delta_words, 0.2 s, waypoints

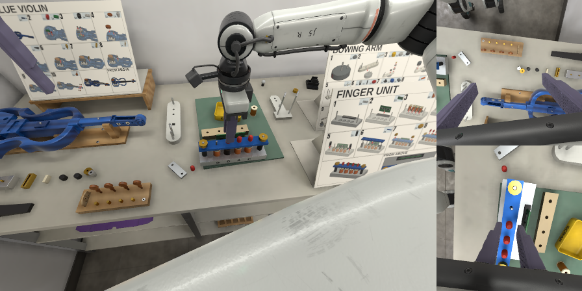R 32 378 329, 0 100 0, -13 0 99, 30. L -357 164 227, 0 100 0, -93 0 -37, 128. Base. Head -22 53. Camera 510, 0 80 60, 100 0 0

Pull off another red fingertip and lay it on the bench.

R left 1 down 11 L right 0 B500500500
